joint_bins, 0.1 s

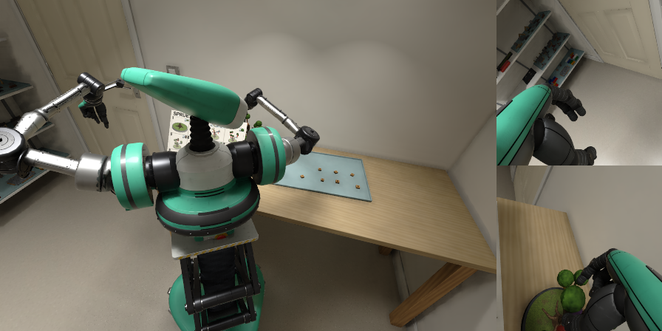R joints 65 57 -45 100 65 -74 17, 578 -261 192, 0 0 -100, 96 28 0, 30, tips 15 15 125, 15 77 125, 7 43 70, -10 41 62, -22 39 56. L joints -8 110 36 115 81 -84 67, 475 368 331, 0 0 -100, -85 -53 0, 45, tips 15 -16 124, 24 -76 125, 6 -77 125, -10 -40 66, -21 -39 59. Torso joints 244. Base. Camera -538 44 835, 74 -24 -63, -28 -96 3

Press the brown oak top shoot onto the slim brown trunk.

128 128 128 128 128 128 128 78 128 128 128 128 128 128 128 128 128 128 128 129 128 128 128 128 128 128 128 128 128 128 121 128 128 128 128 128 128 128 128 128 128 128 128 128 128 128 128 128 128 128
